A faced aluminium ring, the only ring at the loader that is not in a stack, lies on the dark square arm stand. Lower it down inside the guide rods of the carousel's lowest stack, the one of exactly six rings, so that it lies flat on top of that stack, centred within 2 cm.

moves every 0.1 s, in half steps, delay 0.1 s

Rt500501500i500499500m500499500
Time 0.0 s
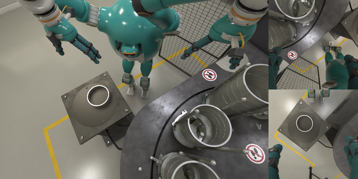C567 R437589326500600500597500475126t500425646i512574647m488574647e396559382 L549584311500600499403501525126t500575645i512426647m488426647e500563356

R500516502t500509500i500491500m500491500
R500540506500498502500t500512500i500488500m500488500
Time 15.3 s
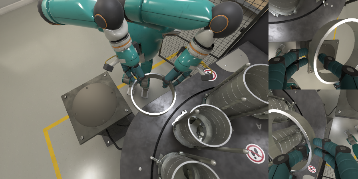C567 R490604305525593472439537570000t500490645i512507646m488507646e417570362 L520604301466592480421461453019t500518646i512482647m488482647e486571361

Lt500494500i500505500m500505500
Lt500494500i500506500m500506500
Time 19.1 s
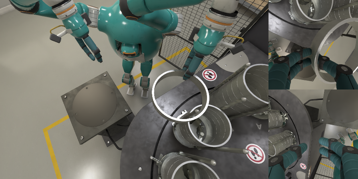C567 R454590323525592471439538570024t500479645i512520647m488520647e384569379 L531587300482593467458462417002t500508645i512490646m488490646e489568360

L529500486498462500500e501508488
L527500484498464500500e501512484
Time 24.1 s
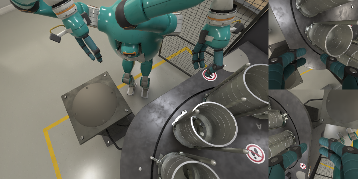C567 R454590323525592471439538570024t500479645i512520647m488520647e384568379 L548592309507593463521462410029t500524646i512477646m488477646e484575357

hold
hold
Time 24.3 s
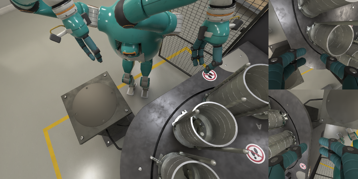C567 R454590323525593472439538570024t500479645i512520647m488520647e384568379 L547592311507593464521463410029t500524646i512477646m488477646e484575358

hold
hold
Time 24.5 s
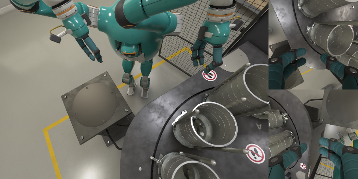C567 R454590323525593472439538570024t500479645i512520647m488520647e384568379 L548592311507593464521463409029t500524646i512477646m488477646e484575358

hold
hold
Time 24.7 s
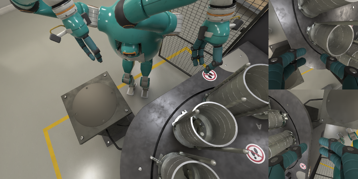C567 R454590323525593472439538570024t500479645i512520647m488520647e384568379 L547592311507593464521463409029t500524646i512477646m488477646e484575358

hold
hold
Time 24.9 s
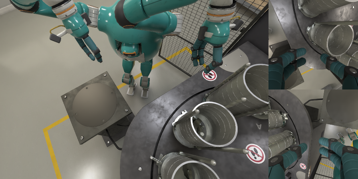C567 R454590323525593472439538570024t500479645i512520647m488520647e384568379 L548592311507593464521463409029t500524646i512477646m488477646e484575358

hold
hold
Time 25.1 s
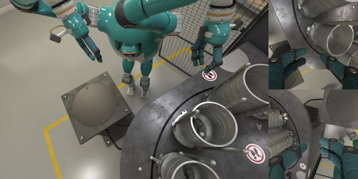C567 R454590323525593472439538570024t500479645i512520647m488520647e384568379 L548592311507593464521463409029t500524646i512477646m488477646e484575358

hold
hold
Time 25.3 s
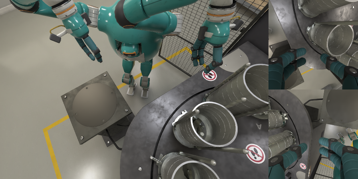C567 R454590323525593472439538570024t500479645i512520647m488520647e384568379 L548592311507593464521463409029t500524646i512477646m488477646e484575358

done
